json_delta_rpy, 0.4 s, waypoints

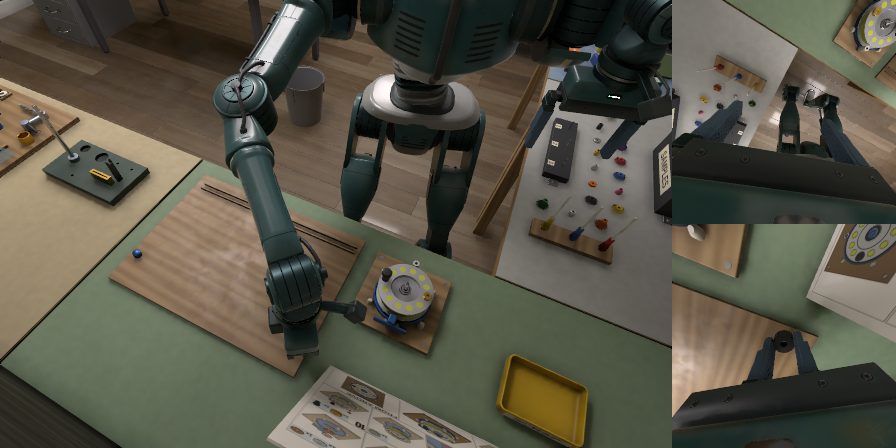R 603 -157 48, 0 0 -100, 94 34 0, 26. L 279 221 276, 0 0 -100, 0 -100 0, 110. Base. Camera 802 -73 681, -58 -10 -81, -19 98 2

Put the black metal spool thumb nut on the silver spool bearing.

{"right": {"position": {"x": -65.0, "y": 88.1, "z": 39.6}, "rotation": {"roll": 0.2, "pitch": 0.2, "yaw": 37.7}, "grip": 0.13}, "left": {"position": {"x": 0.0, "y": 0.3, "z": -0.1}}, "base": {"forward": -0.2, "left": 0.0, "turn_left": 0.0}}
